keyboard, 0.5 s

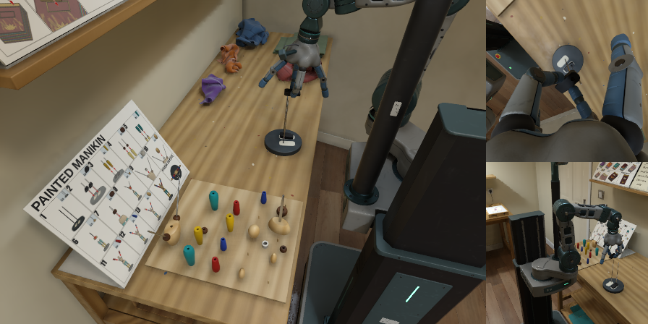R 161 513 889, -13 99 1, 8 0 100, 19, tips 0 -20 158, 102 0 154, 0 18 157, -102 0 154. Base. Camera 758, 0 68 73, 100 0 0

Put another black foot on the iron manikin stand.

> d2 f15 w3 x15
